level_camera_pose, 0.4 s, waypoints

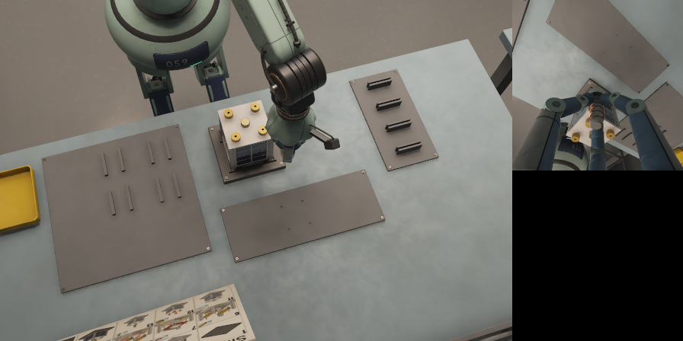R 67 975 491, 1 100 -1, -92 0 -40, 10, tips 0 -14 146, 10 6 146, -12 7 146. Base. Camera 1136, 0 91 41, 100 0 0
R517744373501600499408500460010t500500500i500500500m500500500 B500500500

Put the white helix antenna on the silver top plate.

R501740386500600501406500465000t500512494i485491490m515491491
